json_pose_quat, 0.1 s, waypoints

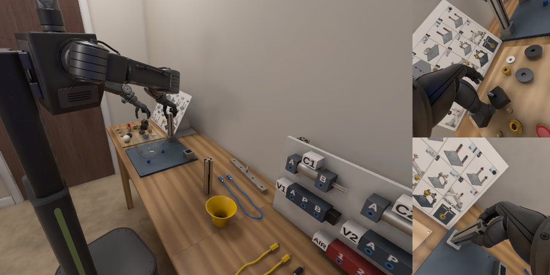R 547 95 166, -2 0 -100, 97 -24 -2, 24, tips 12 19 105, 19 56 105, 5 57 105, -9 36 47, -19 35 43. L 525 381 89, 0 0 -100, -73 69 0, 60, tips 13 -3 105, 20 -76 106, 5 -76 106, -8 -34 55, -18 -33 50. Base. Camera -139 -853 590, 65 62 -44, 69 -72 2
{"right": {"position": [0.547, 0.095, 0.166], "rotation": [0.007, -0.787, -0.617, 0.005], "gripper": 0.024, "thumb": [0.012, 0.019, 0.105], "index": [0.019, 0.056, 0.105], "middle": [0.005, 0.057, 0.105], "ring": [-0.009, 0.036, 0.047], "little": [-0.019, 0.035, 0.043]}, "left": {"position": [0.525, 0.381, 0.089], "rotation": [0.001, -0.395, 0.919, 0.000], "gripper": 0.060, "thumb": [0.013, -0.003, 0.105], "index": [0.020, -0.076, 0.106], "middle": [0.005, -0.076, 0.106], "ring": [-0.008, -0.034, 0.055], "little": [-0.018, -0.033, 0.050]}, "base": [0.000, 0.000, 0.000]}

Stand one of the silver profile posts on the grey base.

{"right": {"position": [0.547, 0.095, 0.159], "rotation": [0.007, -0.787, -0.617, 0.004], "gripper": 0.010, "thumb": [0.014, 0.043, 0.098], "index": [0.018, 0.044, 0.101], "middle": [0.004, 0.045, 0.101], "ring": [-0.008, 0.036, 0.047], "little": [-0.018, 0.034, 0.043]}, "left": {"position": [0.524, 0.381, 0.090], "rotation": [-0.001, -0.395, 0.919, 0.000], "thumb": [0.013, -0.002, 0.105], "little": [-0.017, -0.033, 0.050]}, "base": [0.001, 0.000, 0.000]}
